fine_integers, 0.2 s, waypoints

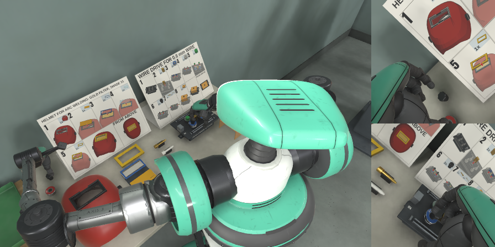R 457 -54 153, 0 1 -100, 89 45 0, 32, tips 15 14 124, 15 79 125, 6 44 74, -10 40 66, -21 39 59. L 468 583 142, 0 0 -100, -99 -14 0, 36, tips 15 -12 124, 15 -82 126, 6 -43 74, -10 -40 66, -21 -39 59. Base. Camera -287 313 1032, 63 -26 -73, -38 -93 0
45708,-5370,15347,-16462,-26737,-89,3227,1549,1417,12439,1519,7929,12525,647,4360,7392,-989,3996,6618,-2127,3852,5922,46763,58261,14236,23724,-20510,-5,3607,1542,-1164,12413,1538,-8199,12563,629,-4344,7441,-1008,-3990,6592,-2128,-3919,5944,0,0,0

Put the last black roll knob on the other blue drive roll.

45811,-5376,15289,-16455,-26729,-74,3253,1525,1361,12416,1521,7944,12526,618,4278,7317,-992,3998,6628,-2062,3872,5855,49631,60416,9497,24578,-19440,-134,3585,1593,-1130,12490,1539,-8215,12564,629,-4336,7442,-1038,-4007,6509,-2099,-3909,5952,1,10,-2
